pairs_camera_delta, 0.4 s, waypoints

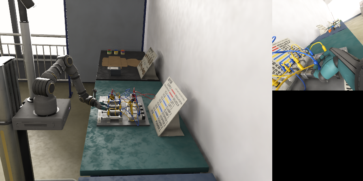R -192 124 1658, 94 21 25, 14 42 -90, 0, tips 16 30 90, 15 47 92, 6 38 53. Base. Camera 832, 6 -92 -39

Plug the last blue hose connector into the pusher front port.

position x=-1 y=-2 z=+0 rotation rx=+0.0 ry=-0.5 rz=-0.4 thumb thumb_x=+1 thumb_y=+17 thumb_z=-10 index index_x=+5 index_y=-20 index_z=-17 middle middle_x=+0 middle_y=+0 middle_z=+0 | base forward=+0 left=+0 turn_left=+0.0
